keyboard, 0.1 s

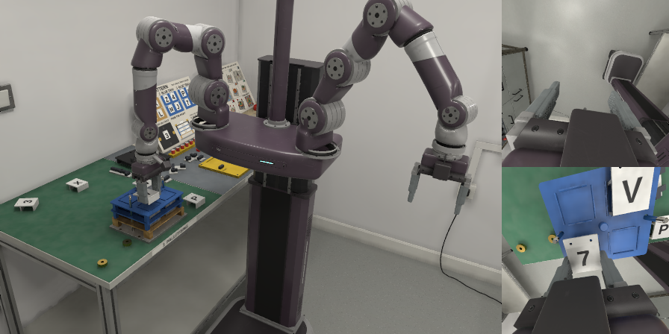R -295 677 1187, 0 100 0, 48 0 88, 52. L 457 494 882, 0 100 0, -88 0 48, 94. Base. Camera 817, 2 43 90, 100 -4 0

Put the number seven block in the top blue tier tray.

R> f2 x10
